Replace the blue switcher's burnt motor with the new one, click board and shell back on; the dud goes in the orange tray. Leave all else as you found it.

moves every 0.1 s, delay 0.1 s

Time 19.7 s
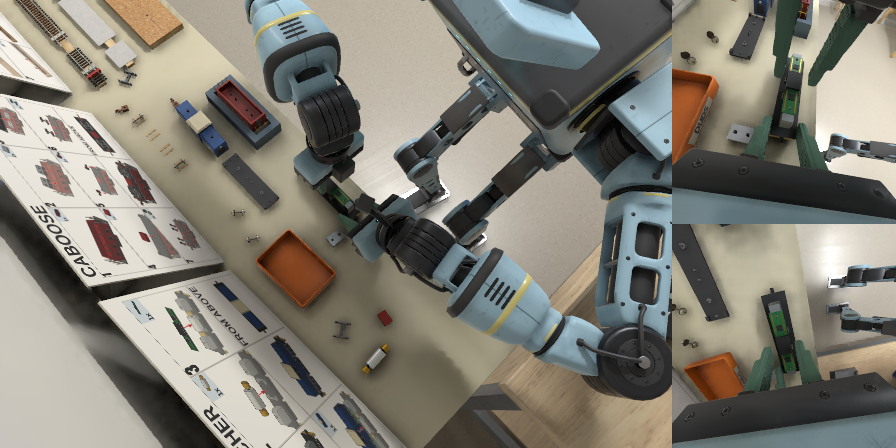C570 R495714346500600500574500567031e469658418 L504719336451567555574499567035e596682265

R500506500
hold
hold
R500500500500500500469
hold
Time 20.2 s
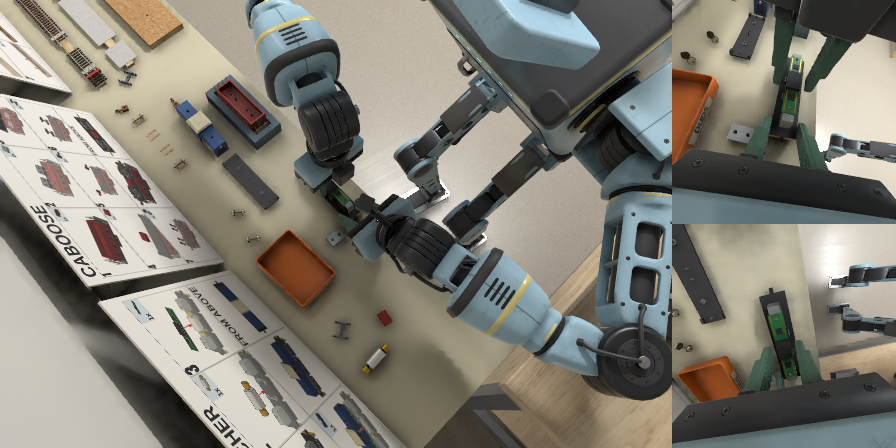C570 R495716346500600500574500567031e469659418 L504719336451567555574499567035e596682265

hold
hold
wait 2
R500497500
R500494500
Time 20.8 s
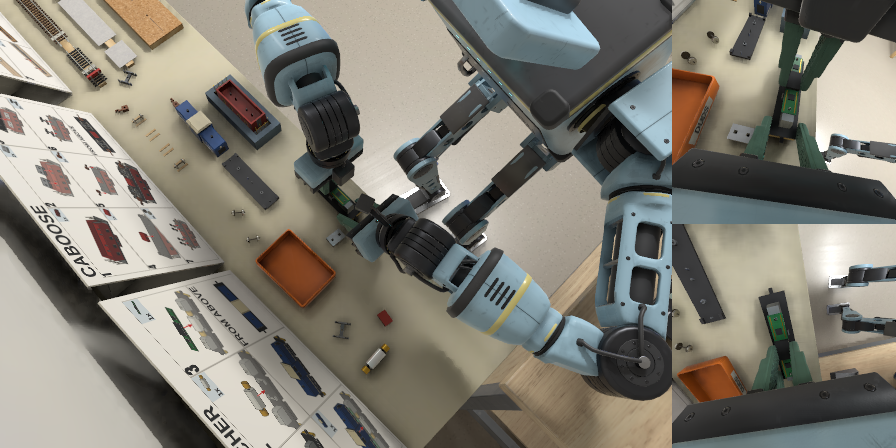C570 R495716346500600500574500567017e469659418 L504719336450567555574499567035e596682265

R500490500
R500489500
R500486500
R500484500
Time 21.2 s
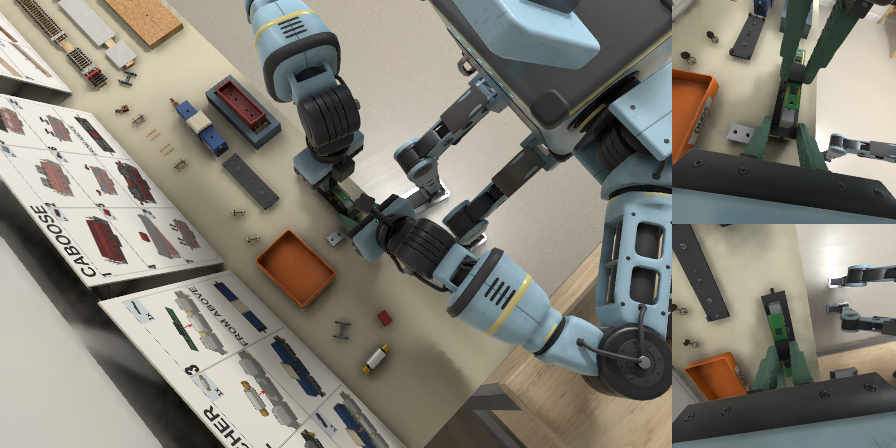C570 R495711346500600500574500567017e469656418 L504719336451567555574499567035e596682265

R500489500
hold
hold
R500500500
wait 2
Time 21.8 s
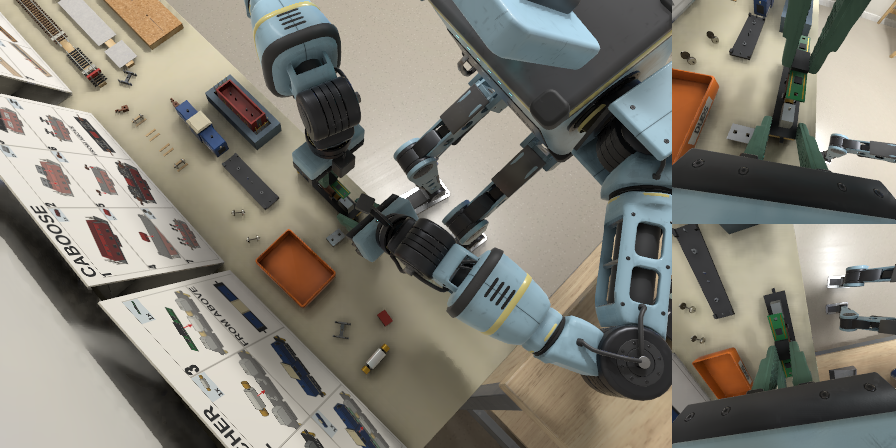C570 R495708346500600500574500567017e470655418 L504719336451567555574499567035e596682265

L500500500500500500514
hold
hold
hold
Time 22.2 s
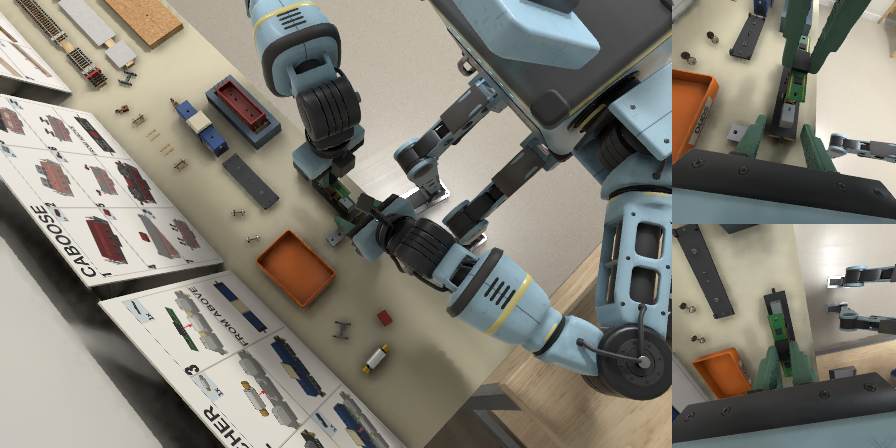C570 R495708346500600500574500567017e470655418 L504719336451567555574499567049e596682265

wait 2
R497491504e500492505 L505493494e508493498
R492482509 L510485489499500499500
R480484521 L512480487494500495500
R469492533 L510480489488500489500
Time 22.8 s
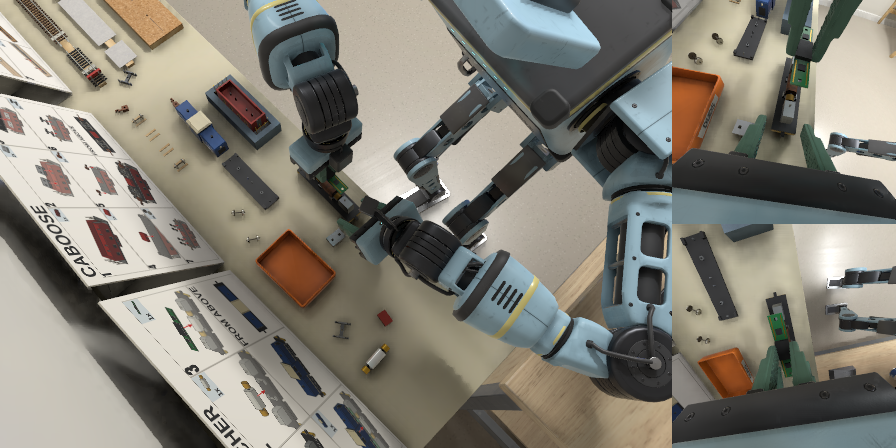C570 R493703348500600500574500567017e468652424 L507715333451569554574499567049e599678264

R461495541 L506481492483500484500
R459496543 L502483497480500482482
R458496544500499500500e493501549 L490485509480499482500e444460520
R460496543 L478487523481499483500
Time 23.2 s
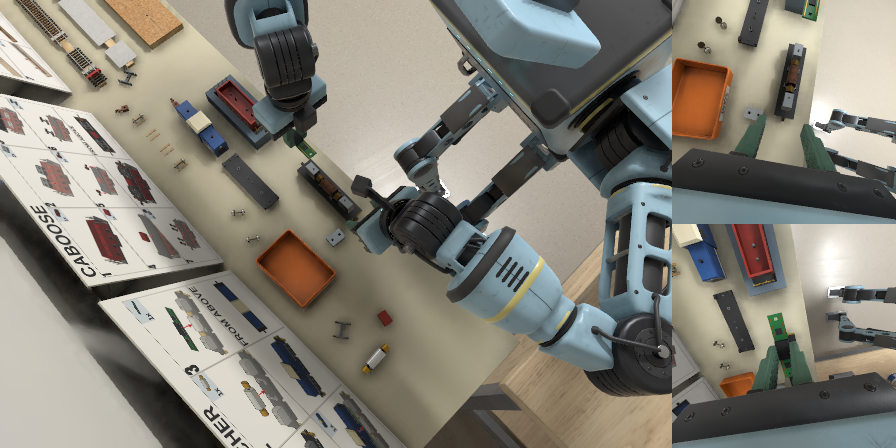C570 R476701366500600500574500567017e463654445 L508707331470589534574500567037e584663269

R464496538 L472490531481500484500
R470497531 L471493532482500485500
R479498521 L479499523485500487500
R488498513 L489503513489500490500e469487535
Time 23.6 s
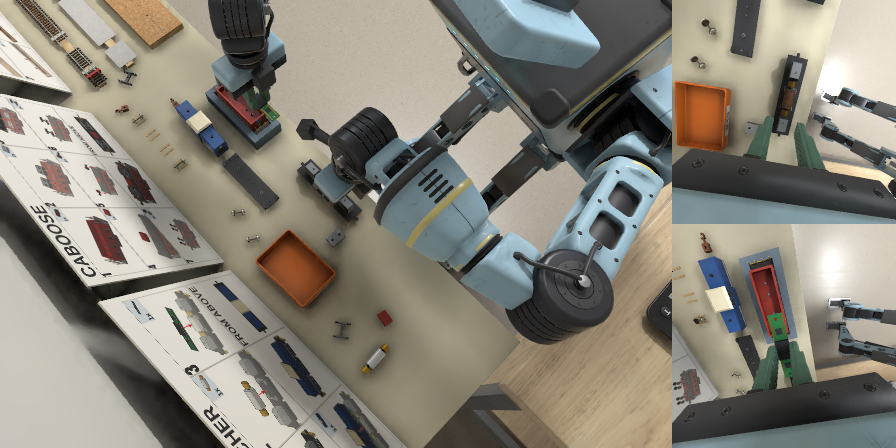C570 R462699382501600500573500568017e463655459 L497704344493599508574500568031e556652289

R495499506 L496504504494500495500e486492518
L499501501e496499505
L500500500500500500500
hold
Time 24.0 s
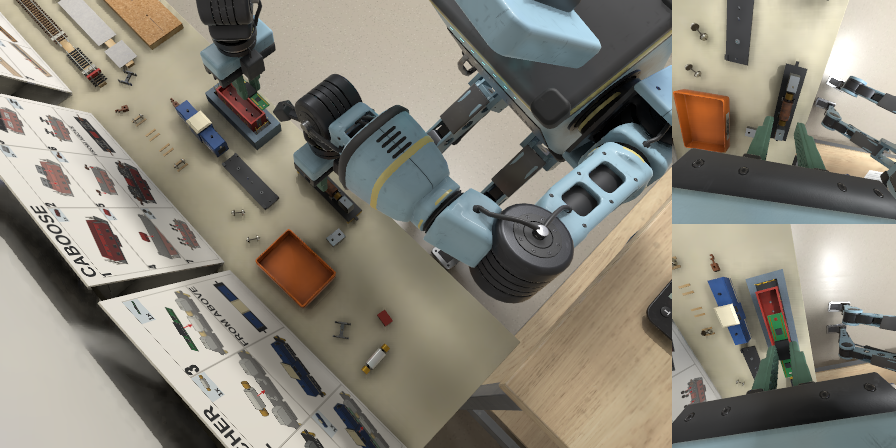C570 R459699384500600500573500568017e463656460 L495705346500600500574500568031e553651294

L500501500
L499509502
L498517504
L498521504500501500500
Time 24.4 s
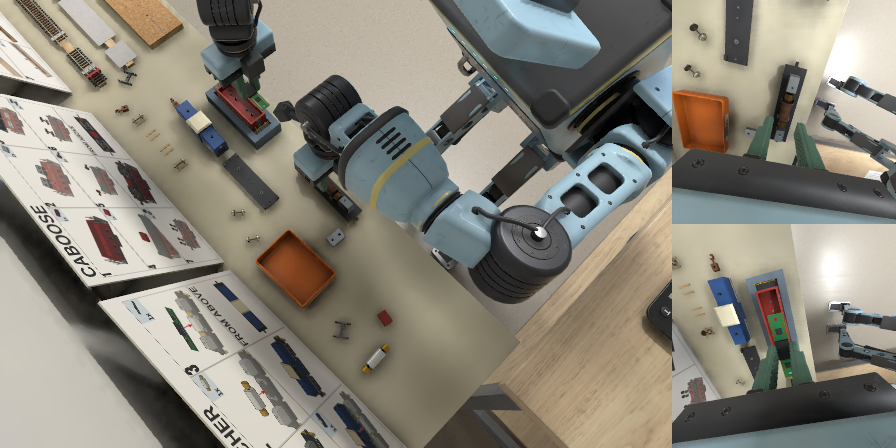C570 R460699384500600500573500568017e463656460 L495708346500600500574500568031e552653294

L499522502
L500518501
L500512501
L500506500
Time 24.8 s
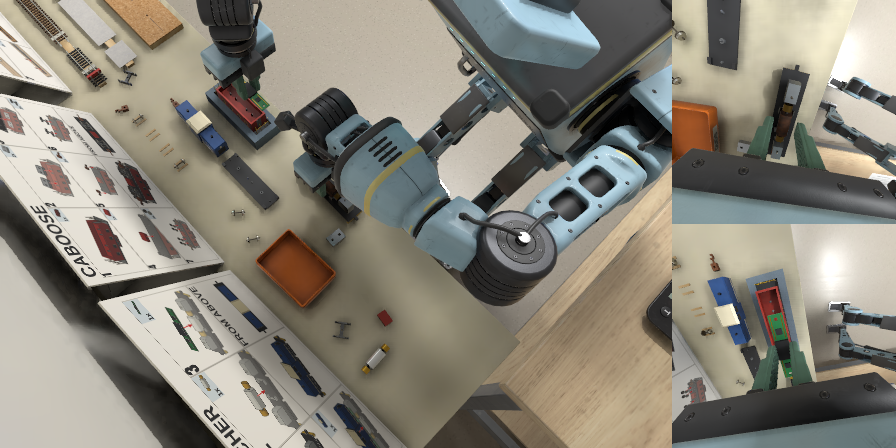C570 R459699384500600500573500568017e463656460 L495716347500600500574500567031e551657294

L500502500
hold
L500500500500500500469
hold
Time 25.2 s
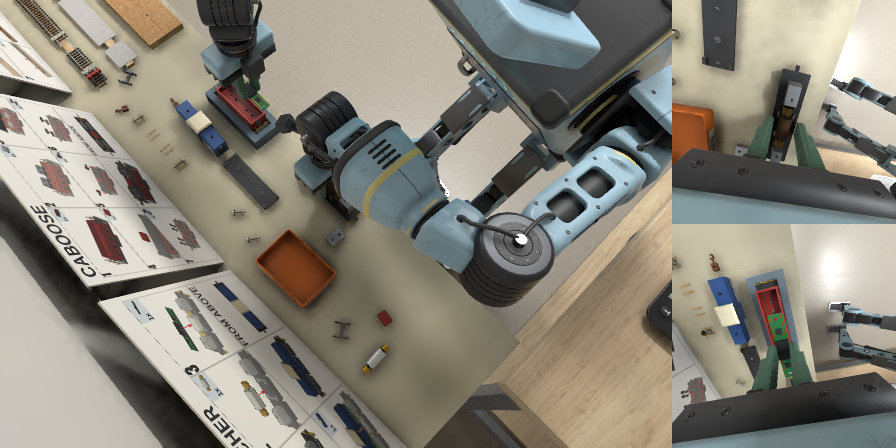C570 R459699384500600500573500568017e463656460 L495717347500600500574500567030e551657294

hold
hold
hold
hold
L500489500e501490502
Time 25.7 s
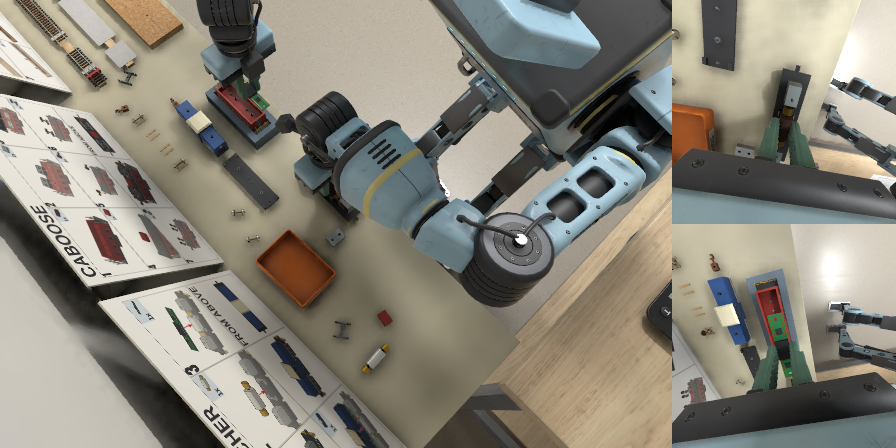C570 R459699384500600500573500568017e463656460 L495717347500600500574500567015e551657294

L499477499
L497469492
L494469483500500499500
L488479466
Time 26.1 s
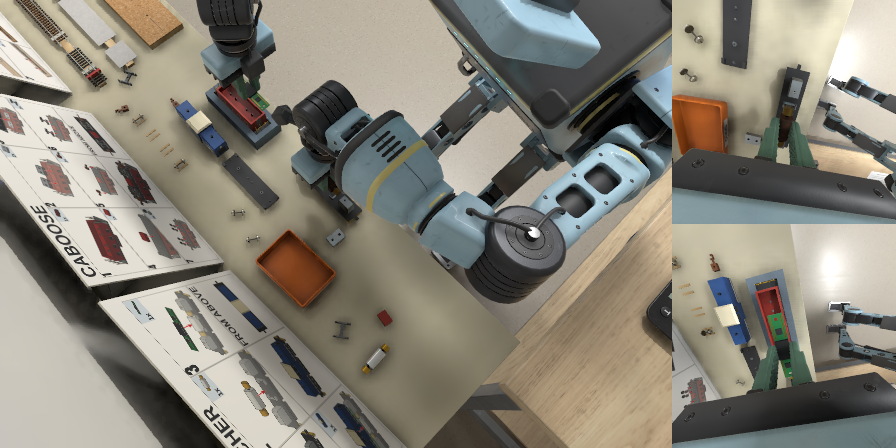C570 R460699384500600500573500568017e463656460 L493705344500600500574500567015e552651294

L483491452
L480498444e509502490
L480500445
L482502450
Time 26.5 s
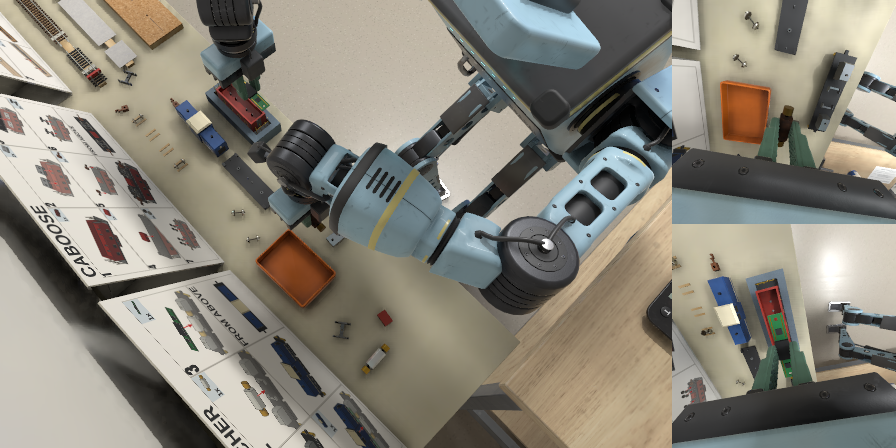C570 R459699384500600500573500568017e463656460 L485703321500600501574499567015e555653290

L485507457
L490513472
L496516488
L499512497
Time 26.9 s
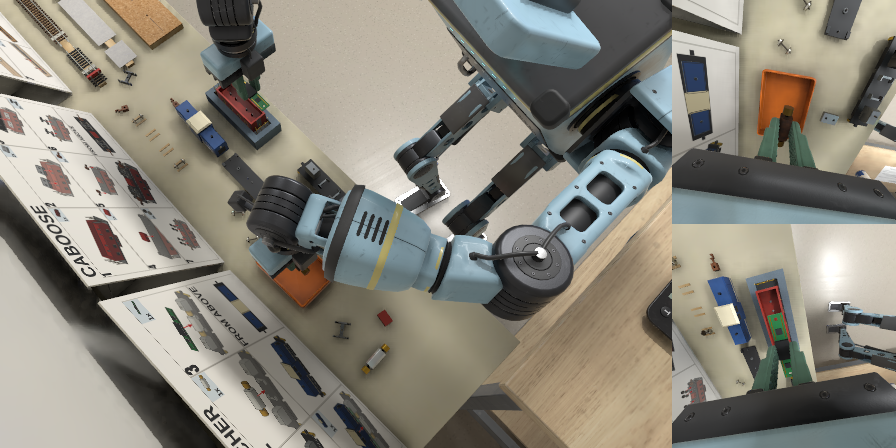C570 R459699384500600500573500568017e463656460 L480708308500600500574500567015e555657289

hold
L500500501
hold
L500501501
L498507503
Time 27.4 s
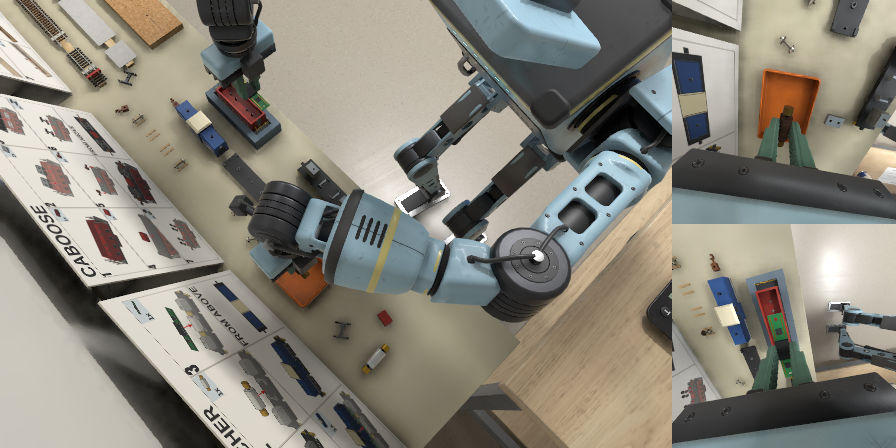C570 R459699384500600500573500568017e463656460 L480709308500600500574500567015e555658289

L496514505
L496519505
L498519503e497506501
L500515501
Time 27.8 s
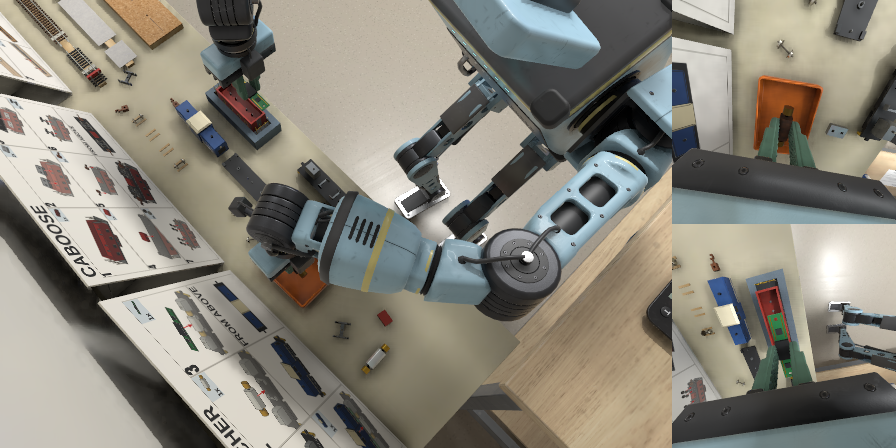C570 R459699384500600500573500568017e463656460 L479716310500600500574500567015e553661290

L500510500
L500508500
L500506500
hold
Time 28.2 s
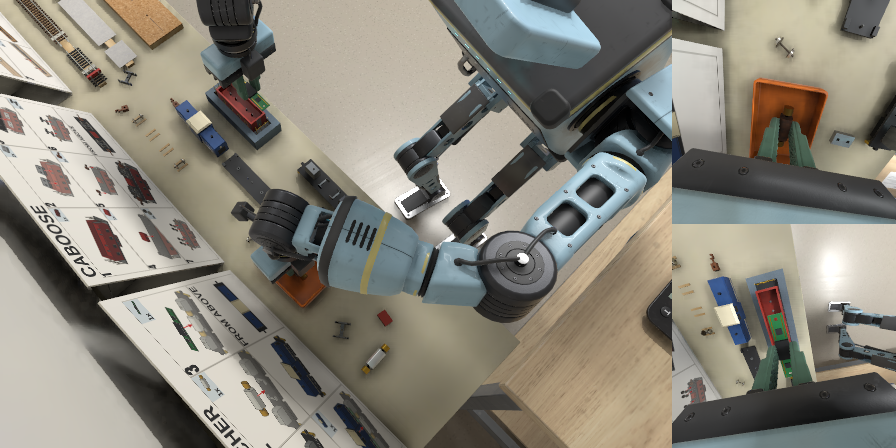C570 R459699384500600500573500568017e463656460 L479720310500600500574500567015e553663289

L500501500
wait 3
L500500500500500500516
hold
hold
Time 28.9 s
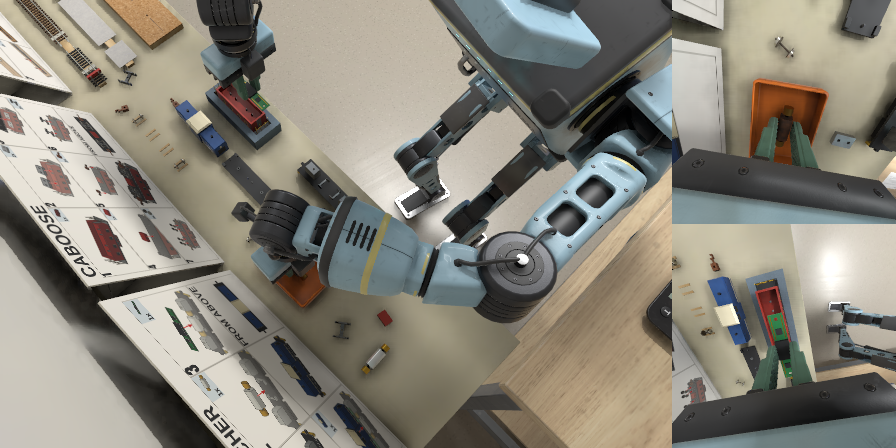C570 R459699384500600500573500568017e463656460 L479720310500600500574500567031e553663289

hold
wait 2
L500489500
L500477500
L501467498
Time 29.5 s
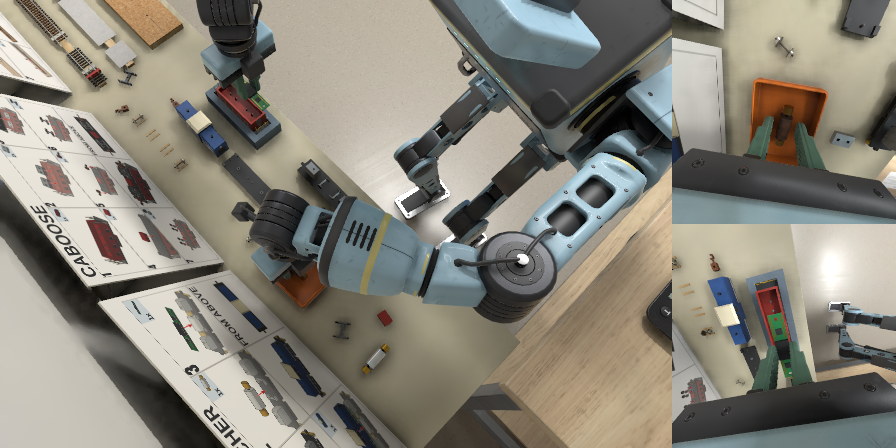C570 R459699384500600500573500568017e463656460 L479717310500600500574500567031e553660290

L505465495500502499500
L510472488500510499500e509484495
L515483483500519499500
L520493477501525500500
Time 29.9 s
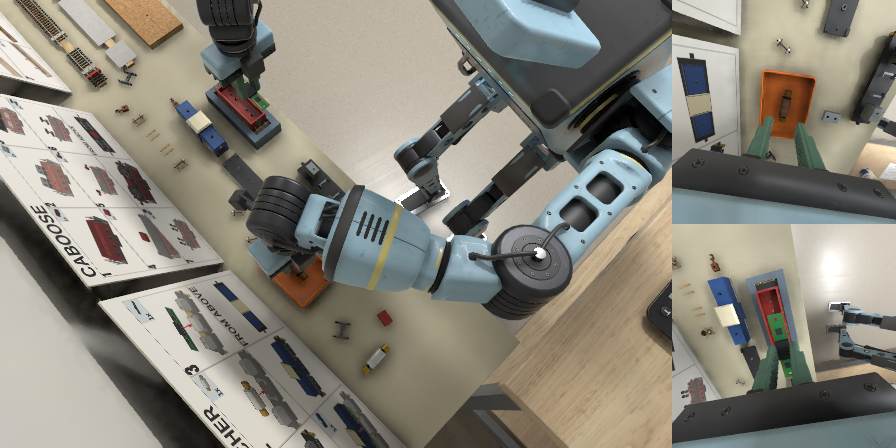C570 R459699384500600500573500568017e463656460 L482704307500600500581500559031e557655287

L523498474501527500500
L524500473500527499500
L524500474500527499500
L523501474501527499500e524500484
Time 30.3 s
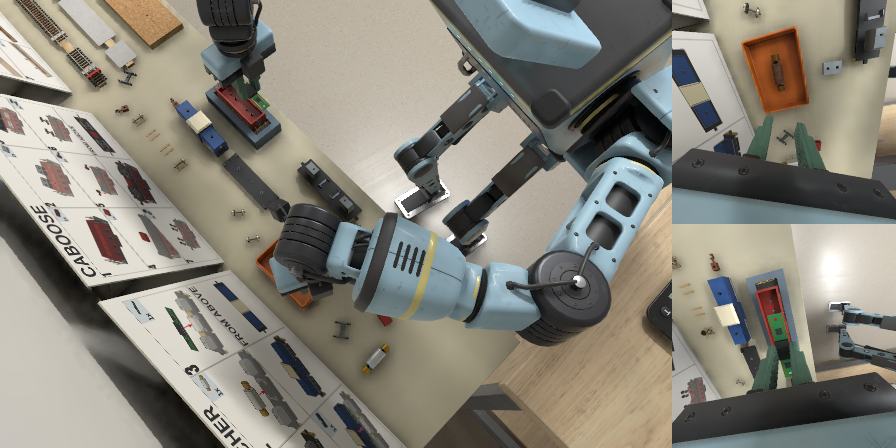C570 R460699384500600500573500568017e463656460 L492702295500600500598500522031e568656278

L524500473501527499500
L524499473501526499500
L524500473501527499500
L524500473500527499500
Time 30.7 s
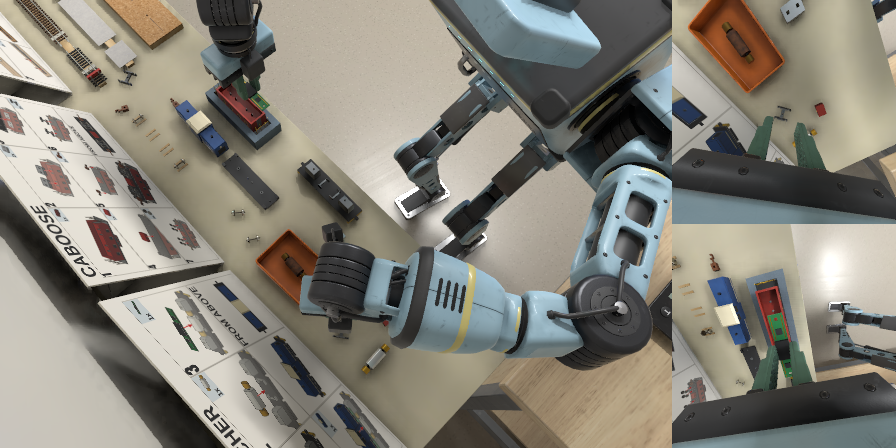C570 R459699384500600500573500568017e463656460 L502702283500600500598500482031e579657272

L524501474500527500500
L521504477501526500500
L518509480501525499500e520504493
L512515487500520499500
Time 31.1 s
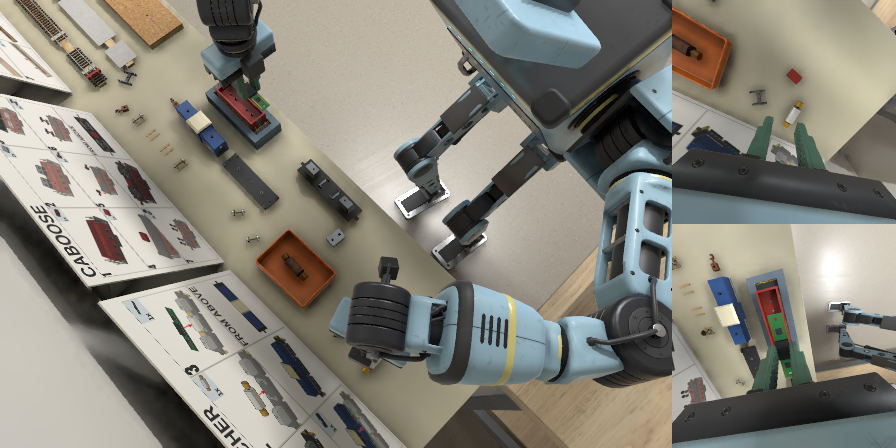C570 R460699384500600500573500568017e463656460 L512704272500600500583500444031e589660267

L506517493500514500500
L502512498500507500500
hold
hold
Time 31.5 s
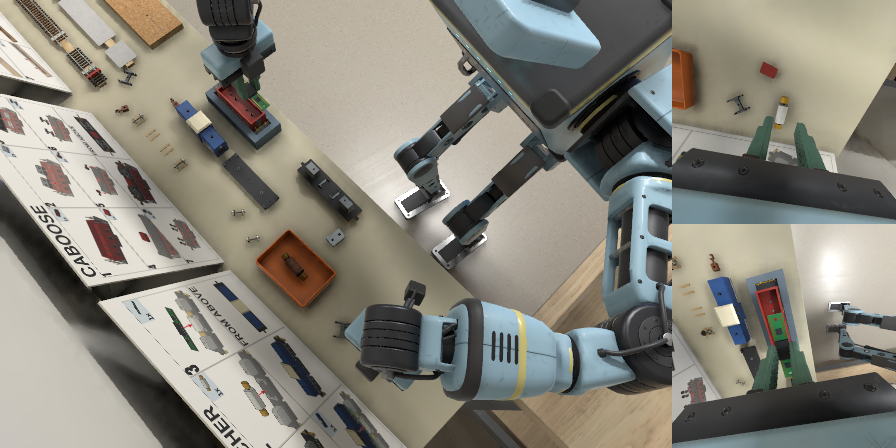C570 R459699384500600500573500568017e463656460 L514709270500600500572500431031e591662266

hold
L498508501
L498517502
L499522502
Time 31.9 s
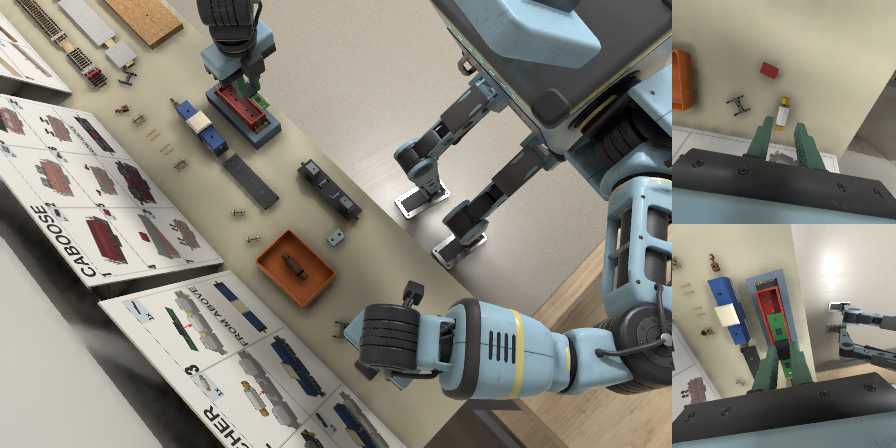C570 R459699384500600500573500568017e463656460 L513713270500600500572500431031e590664266

L500522501
L500518501
L500512500
L499506500
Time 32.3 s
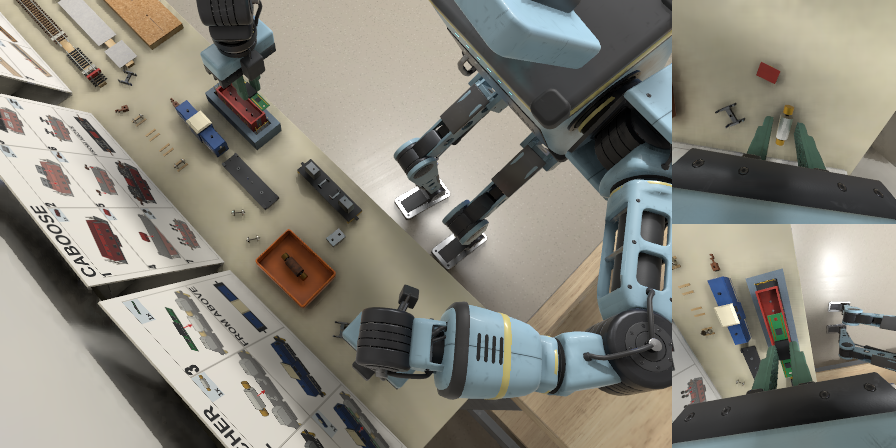C570 R459699384500600500573500568017e463656460 L513720270500600500572500431031e590667266

hold
hold
L500499500500501500469
hold
